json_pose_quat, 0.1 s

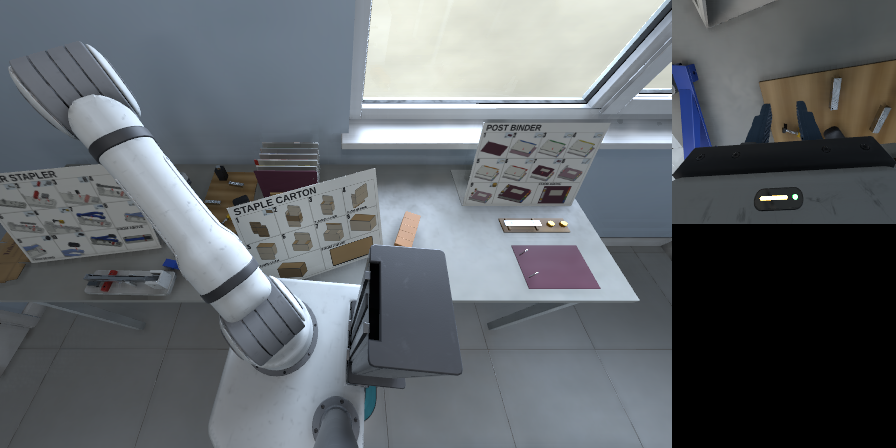R 467 -370 99, 0 1 -100, 1 -100 -1, 31. Base. Head -85 58. Camera -71 81 793, 5 -53 -85, -100 -9 0
{"arm": {"position": [0.467, -0.370, 0.099], "rotation": [0.004, -1.000, -0.005, -0.002], "gripper": 0.031}, "base": [0.000, 0.000, 0.000], "head": [-1.483, 1.011]}

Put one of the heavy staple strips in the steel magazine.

{"arm": {"position": [0.459, -0.413, 0.088], "rotation": [0.000, -1.000, -0.001, -0.002], "gripper": 0.034}}
